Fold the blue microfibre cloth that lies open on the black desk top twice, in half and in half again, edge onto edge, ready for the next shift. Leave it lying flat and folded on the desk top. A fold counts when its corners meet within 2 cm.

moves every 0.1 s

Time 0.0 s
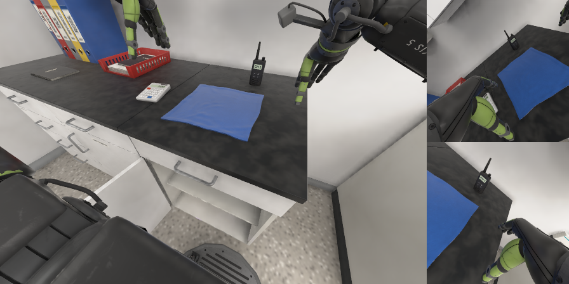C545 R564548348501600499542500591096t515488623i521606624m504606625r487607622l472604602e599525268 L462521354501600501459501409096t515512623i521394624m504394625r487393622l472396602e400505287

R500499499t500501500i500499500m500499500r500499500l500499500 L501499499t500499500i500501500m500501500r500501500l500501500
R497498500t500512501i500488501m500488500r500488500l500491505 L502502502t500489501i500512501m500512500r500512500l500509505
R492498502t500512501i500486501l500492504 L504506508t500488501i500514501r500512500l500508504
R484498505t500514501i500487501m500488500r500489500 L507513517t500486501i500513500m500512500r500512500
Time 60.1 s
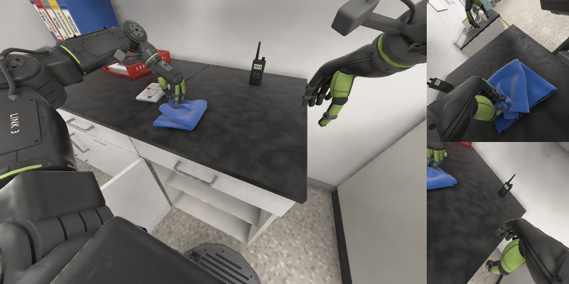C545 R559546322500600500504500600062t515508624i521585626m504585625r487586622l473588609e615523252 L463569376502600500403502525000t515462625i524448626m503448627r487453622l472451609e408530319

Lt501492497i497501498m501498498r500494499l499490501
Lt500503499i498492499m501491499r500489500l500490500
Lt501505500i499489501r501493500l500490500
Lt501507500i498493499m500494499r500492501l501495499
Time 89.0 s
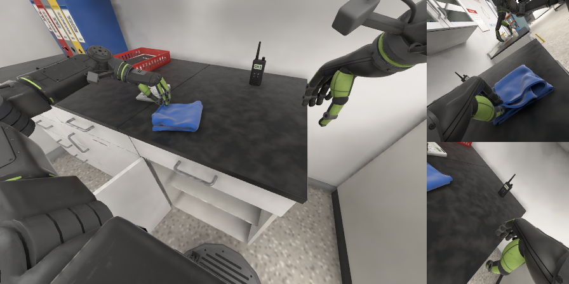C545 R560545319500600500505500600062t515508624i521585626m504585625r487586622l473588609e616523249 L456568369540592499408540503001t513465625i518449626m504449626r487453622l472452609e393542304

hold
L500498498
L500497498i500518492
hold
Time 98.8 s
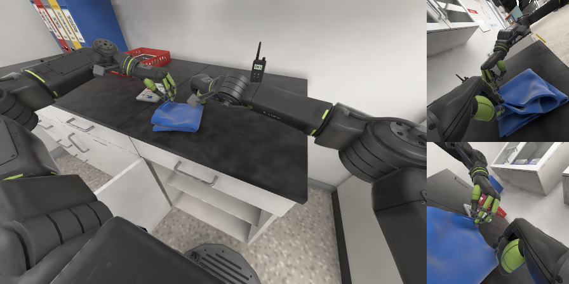C546 R481569369470585544451447569000t521544580i517548624m506543575r490540566l478539560e570545286 L460566369540592499408540502000t515464625i521449626m504450625r487453622l472452609e394540304

R495507494 L502493498
R499505497 L502494498
R503502498
R506500498
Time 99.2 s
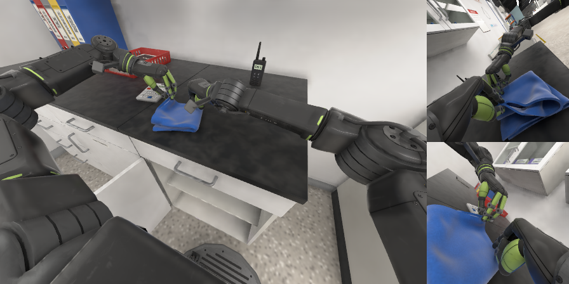C546 R480572368470585543451447569000t521544580i517548624m506543575r490540566l478539560e571547286 L460564369540592499408540502000t515464625i521449626m504450625r487453622l472452609e394540304

R507499498
R508499498
R509499498
R509499499
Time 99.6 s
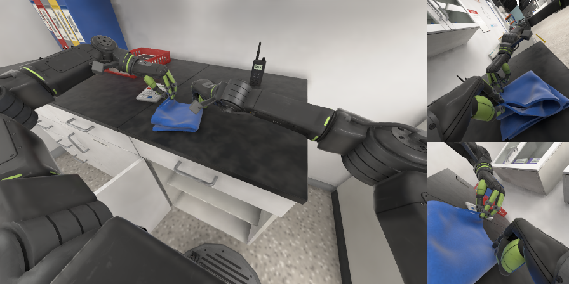C546 R484572368470585544451447569000t521544580i517548624m506543575r490540566l478539560e573547285 L460564369540592499408540502000t515464625i521449626m504450625r487453622l472452609e394540304

R508499499
R506499498
hold
hold
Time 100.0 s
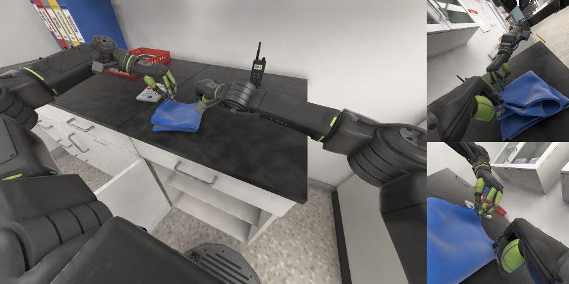C546 R486572368470585543451447569000t521544580i517548624m506543575r490540566l478539560e575547285 L460564369540592499408540502000t515464625i521449626m504450625r487453622l472452609e394540304

hold
R501500499
R502502499
R503502499
R504501499
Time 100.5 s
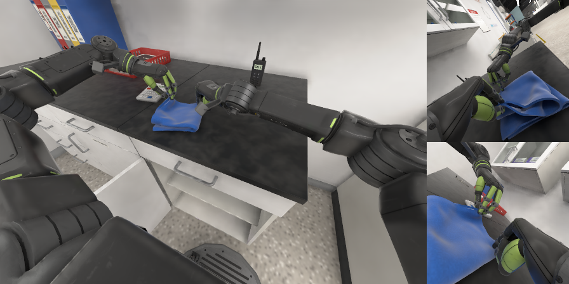C546 R487573368470585543451447569000t521544580i517548624m506543575r490540566l478539560e576548285 L460564369540592499409540502000t515464625i521449626m504450625r487453622l472452609e394540304

R505500498
R506499498
R506499498
R506499498
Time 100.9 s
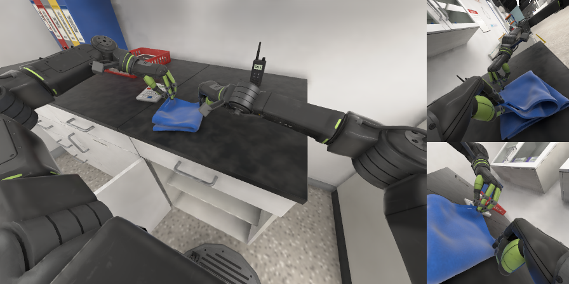C546 R489574367470585543451447569000t521544580i517548624m506543575r490540566l478539560e578548284 L460564369540592499409540502000t515464625i521449626m504450625r487453622l472452609e394540304

R505499499
R504499499
hold
hold
hold
